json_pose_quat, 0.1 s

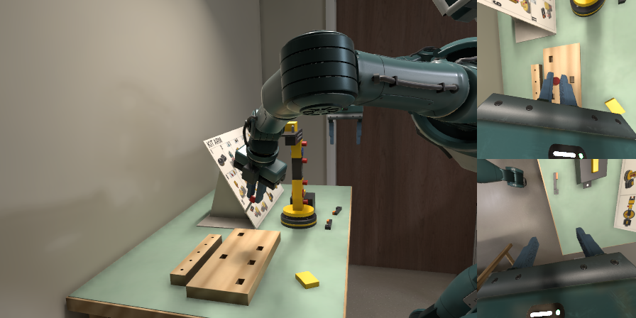R 431 -269 981, 0 0 -100, 95 31 0, 74. L 471 226 918, 40 -35 -85, -91 -4 -41, 14. Base. Camera 3 923 1164, 58 -79 -18, -81 -58 -5
{"right": {"position": [0.431, -0.269, 0.981], "rotation": [0.001, 0.589, 0.808, 0.001], "gripper": 0.074}, "left": {"position": [0.471, 0.226, 0.918], "rotation": [0.024, -0.666, 0.693, -0.276], "gripper": 0.014}, "base": [0.000, 0.000, 0.000]}

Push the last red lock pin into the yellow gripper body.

{"right": {"position": [0.432, -0.269, 0.981]}, "left": {"position": [0.443, 0.219, 0.931], "rotation": [0.071, -0.621, 0.738, -0.253], "gripper": 0.000}}
